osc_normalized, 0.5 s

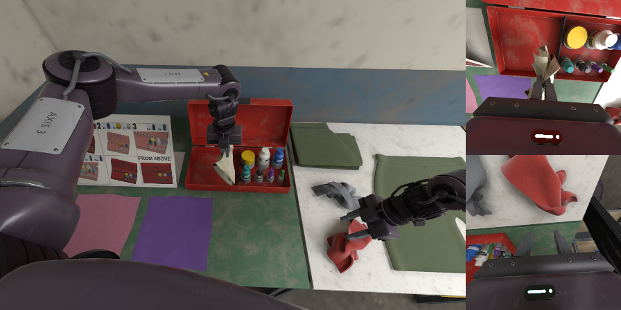R 432 -250 133, -11 41 -91, -97 -26 0, 44. L 559 184 182, -1 0 -100, 25 -97 0, 5. Base. Head 17 52. Camera 129 21 757, 59 18 -79, 30 -96 0

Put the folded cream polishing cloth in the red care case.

[0.000, 0.000, 0.000, 0.000, 0.000, 0.000, 0.20, 0.280, 0.058, -0.086, 0.000, 0.000, 0.000, 1.00, 0.000, 0.000, 0.000, 0.000, 0.000]
